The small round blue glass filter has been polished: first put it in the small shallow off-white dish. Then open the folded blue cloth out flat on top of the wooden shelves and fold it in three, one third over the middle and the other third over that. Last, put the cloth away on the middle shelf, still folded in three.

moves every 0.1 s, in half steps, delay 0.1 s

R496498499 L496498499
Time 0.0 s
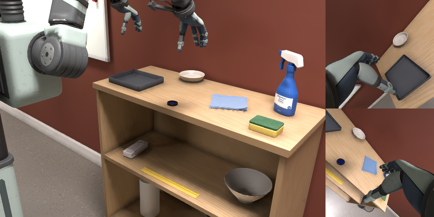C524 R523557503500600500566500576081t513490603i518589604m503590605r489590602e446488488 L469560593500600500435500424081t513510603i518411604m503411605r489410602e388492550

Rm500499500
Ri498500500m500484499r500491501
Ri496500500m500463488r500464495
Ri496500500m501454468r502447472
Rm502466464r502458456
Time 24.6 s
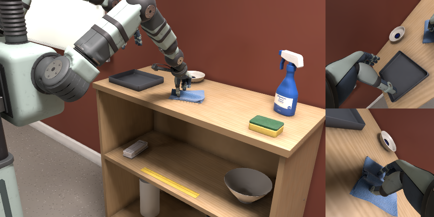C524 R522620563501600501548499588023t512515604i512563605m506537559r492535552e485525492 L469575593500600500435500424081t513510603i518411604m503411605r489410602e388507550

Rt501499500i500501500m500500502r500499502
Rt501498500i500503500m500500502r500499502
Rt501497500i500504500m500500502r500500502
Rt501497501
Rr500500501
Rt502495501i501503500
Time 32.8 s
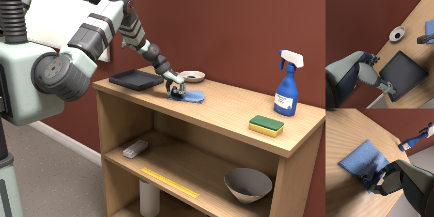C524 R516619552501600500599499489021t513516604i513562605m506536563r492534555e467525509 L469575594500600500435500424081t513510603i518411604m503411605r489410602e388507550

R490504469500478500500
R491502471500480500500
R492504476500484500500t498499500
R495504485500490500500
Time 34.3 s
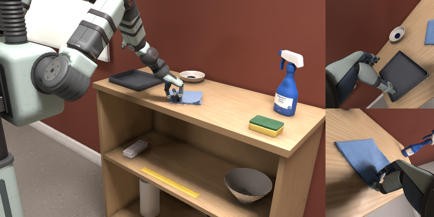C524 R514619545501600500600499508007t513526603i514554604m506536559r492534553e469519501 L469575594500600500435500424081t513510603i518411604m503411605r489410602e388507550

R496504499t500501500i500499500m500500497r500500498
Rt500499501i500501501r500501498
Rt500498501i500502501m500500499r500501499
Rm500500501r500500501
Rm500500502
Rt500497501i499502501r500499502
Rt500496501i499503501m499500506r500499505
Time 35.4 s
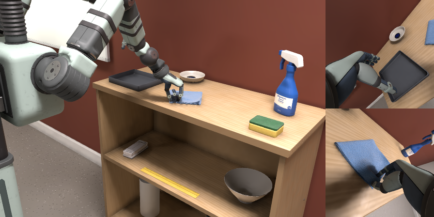C524 R514619545501600500600499508005t513527603i513553604m505536562r492534555e469519501 L469575594500600500435500424081t513510603i518411604m503411605r489410602e388507550

Rm500500497r500500497
Rt500504499m500500497
Rr500500498
Rm500500497r500500498
Rr500500498
Ri500497499m500500497r500500498
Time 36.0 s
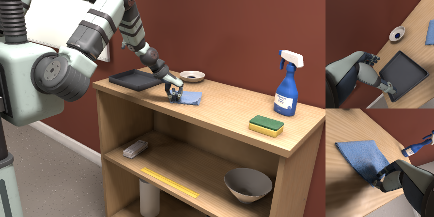C524 R514620545501600500600499508000t513531603i514549604m505536556r492534550e469519501 L469575594500600500435500424081t513510603i518411604m503411605r489410602e388507550

Rr500501498
Ri500497500m500501498
Rr500501499
Rt500504499m500501499r500501499
Ri500497499
Rr500501499
Rt500504499
Ri500497499
hold
R499502497
R499498497
Rt500503500i500498500m500500501r500500501
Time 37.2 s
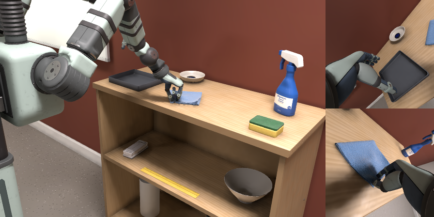C524 R514619545501600500600499508000t513531603i513549604m505537553r492536547e469519501 L469575594500600500435500424081t513510603i518411604m503411605r489410602e388507550

R496498499t500499501i500501501m500499504r500499504
R496496499t500495501i500504501m500499508r500500506
R498492499t500494501m500500505r500498507
R498490499t500494501i499504501m500500503
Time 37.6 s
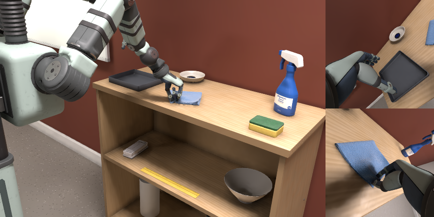C524 R514619545501600500600499508001t513530604i513551605m505536557r492535551e469519501 L469575594500600500435500424081t513510603i518411604m503411605r489410602e388507550

R498490499i499502500m500500502
R498492499t500499500
Ri500499500m500500502
Rm500500502
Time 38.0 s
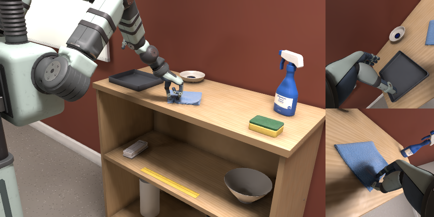C524 R514618545501600500600499508008t513525605i513554605m505536560r492534555e469518500 L469575594500600500435500424081t513510603i518411604m503411605r489410602e388507550

Ri500501500
Rt500504500i500497500
Rt500505500i501495500
hold
Rt500505500i501494500
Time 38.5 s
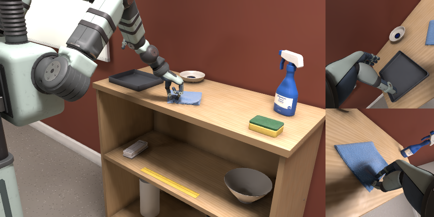C524 R514617545501600500600499508002t513529604i513550606m505536562r492534555e468518500 L469575594500600500435500424081t513510603i518411604m503411605r489410602e388507550

Ri500495500
Rt499505500i500494500
Rt500505500i501494499
Rt500506500i501493499
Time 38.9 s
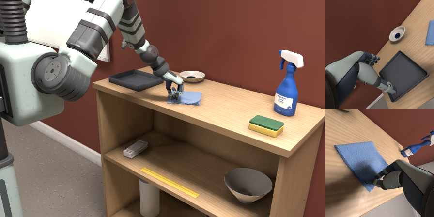C524 R514617545501600500600499508000t513532605i513546606m505536562r492534555e468518500 L469575594500600500435500424081t513510603i518411604m503411605r489410602e388507550

Rt500507499i501493498
Rt500508499i501495499
Rt500510497i501492498m500500499
Rt501512496i502489496m500500497r500500498
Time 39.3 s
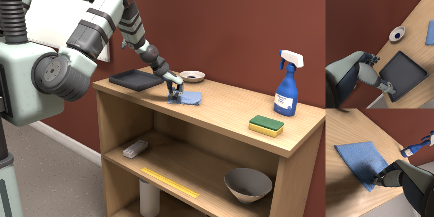C524 R514617545501600500600499508000t512533606i514546606m505536562r492534555e468518500 L469575594500600500435500424081t513510603i518411604m503411605r489410602e388507550

Rt501513496i502487495
Rm500500497r500500497
Rm500500497
Rr500500498
Rm500500497r500500498
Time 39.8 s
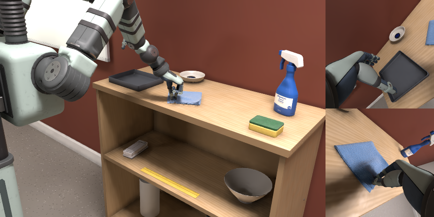C524 R514617545501600500600499508000t512532606i514544605m506536558r492534552e468518500 L469575594500600500435500424081t513510603i518411604m503411605r489410602e388507550

Rr500500498
Rr500501498
Rm500501499 Lm500501500
Rm500501499r500501499 Li498500500m500516499r500509501
Rr500501499 Li496500500m500537488r500536496
Li496500500m501546468r502553473
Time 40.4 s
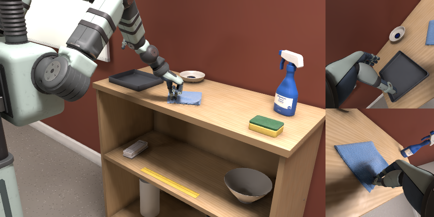C524 R514617545501600500600499508000t512532606i514544605m505537555r492535549e468518500 L469575594500600500435500424081t513510603i517411604m503415605r489412602e388507550

Lm502534464r502542457
Lm501514474r502519463
hold
Lm500501494
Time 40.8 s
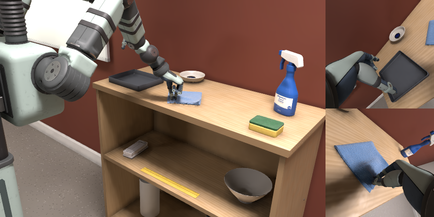C524 R514617545501600500600499508000t512532606i514544605m505537554r492535548e468518500 L469575594500600500435500424061t513510603i513412604m505463569r491467564e388507550

Li499501500r500499496
R499494497 L499500497t500497501i499503501
R502488501502498501500 L498502493500502500500t500494502i500506502m500500499
R508478503504494499500 L501506485500506500500t500484504i500515503m500500497r500500497
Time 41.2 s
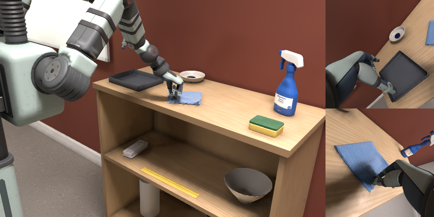C524 R514617545501600500600499508000t512532606i514544605m505537554r492535548e468518500 L469575594500600500435500424058t513510603i513415605m505464563r491466556e388507550

R512468507508490501500 L503510480500508500500t500499500i500502500m500500499r500500499
R517462506510486502500 L506514472500510500500t500500499i500499498
R523458508514482503500 L510518465500512500500t500501499i500495498m500500501r500500501
R526460510516476504500 L514522461500514500500t500497499
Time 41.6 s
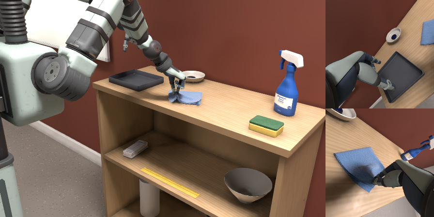C524 R516613546500600504599500514000t512532606i514544605m505537554r492535548e470515495 L470577591500600500431500427046t513502605i513423607m505464561r491466554e388507550

R530464511518472504500 L517524459500514500500t500496500i500502500
R531470513517470506500 L519526458500514500500t500496500i500504500
R531472513517468506500 L520526456500514500500t500495500i500504500
R531476513514468507500 L525526456500516500500i500503500
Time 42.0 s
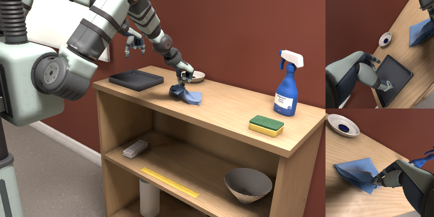C524 R523604550494599516594500533000t512532606i514544605m505537554r492535548e477514483 L474582582500600500424500435044t513499605i513423606m505464562r491466555e390508549

R534480512514468507500 L529526455501516498500t500496500i500504500
R535484515516468508500 L533530455500516500500t500496500
R535488515516468510500 L537530452498516499500i500503500
R533490514516470510500 L539532450498514499500t500497500i500504500e537528505
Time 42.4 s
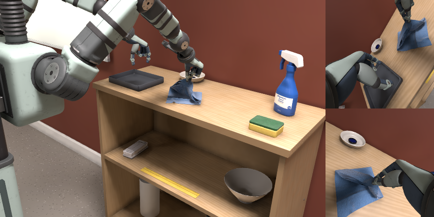C524 R530601553484596524584501554000t512532606i514543605m505537554r492535548e485518474 L481588572500600500417500444036t513494605i513427606m505464562r491466555e395511547

R529492513514472509500 L540530453497514497500t500497500i500504500e536530507
R524492511510478508500 L546534455491514495500t500497500i500504500e538538518
R518492509507482505500 L553536453486514493500t500496500i500504500e540546530
R511494506506490502500 L559540454479512488500t500496500i500505500e542556537
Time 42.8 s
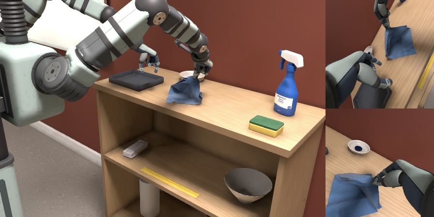C524 R536599556472592528572501570000t512532606i514543605m505537554r492535548e493526471 L490595562501600497412500453030t513490605i513432606m505464562r491466555e402517548

R504498501504496501500 L563540455473510486500t500496500i500505500
R500498500 L562540459471510485500t500496500
L556534463473508486500t500491499i500510498m500500499r500500499
L543526471481506489500t501483497i502517496m500500497r500500497
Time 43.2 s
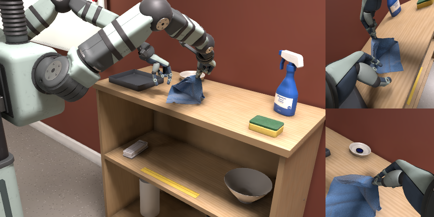C524 R538599557469591529568500573000t512532606i514543605m505537554r492535548e495528471 L504604553508598480408500461023t513486605i513437606m505464562r491466555e411529555

L526518480486504493500t500501500i500498500m500500501r500500501
L513508488491502495500
Lt499508501r500500502
hold
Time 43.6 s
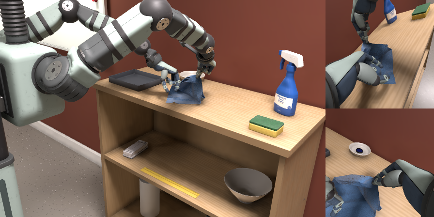C524 R538599557469591529568500573000t512532606i514544605m505537554r492535548e495528471 L511608548513594468407500464016t513481604i513441605m505464562r491466555e415537557

R498498499
hold
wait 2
L494498500
hold
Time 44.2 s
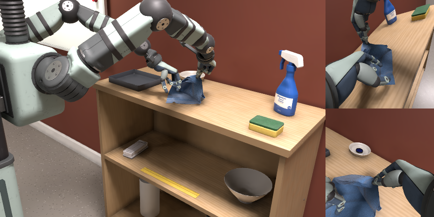C524 R538599557469591529568500573000t512532606i514543605m505537554r492535548e495528471 L512608548513594468407501464020t513483604i513438605m505464563r491466556e415537557

hold
Lt500499500
L496504499504496501500t500497500i500503500
L496510499506492502500t500494499i500504499m500500499
Lt501483496i501516496m500500498r500500498e506518506
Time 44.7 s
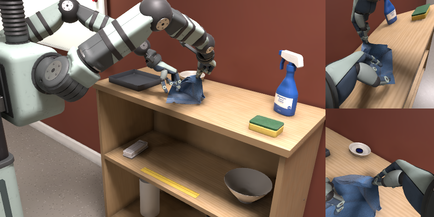C524 R538599557469591529568500573000t512532606i514543605m505537554r492535548e495528471 L511609548513594469407501463019t513482604i513438605m505464563r491466556e415536557

L498502499t500500501i499501500m501500500r501500500e502530529
L497498503500498500500t501494499i501506499m501500500r500500499e502536537
Lt499507502i499494502m500500501r500500501e503538533
L496498499e504542529
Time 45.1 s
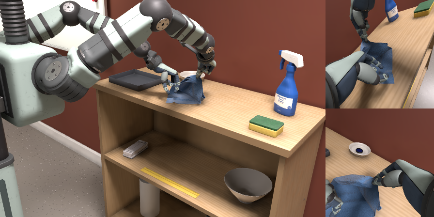C524 R538599557469591529568500573000t512532606i514543605m505537554r492535548e495528471 L511610547513595471408501460008t513475604i513445604m506464562r492466555e415540561

Le504544525
Lt500503500e504546523
Le506548519
L497498501e505548515
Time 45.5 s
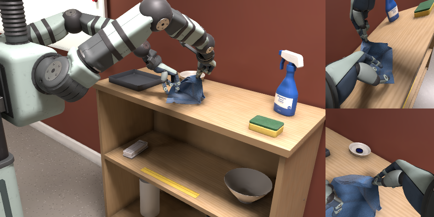C524 R538599557469591529568500573000t512532606i514543605m505537554r492535548e495528471 L511610547513595471408501460014t512480605i513442605m505464562r492466556e416549567

L497502501500498500500e508546507
L496516499504492501500e510534497
L497530497508486503500
L496536494508488503500
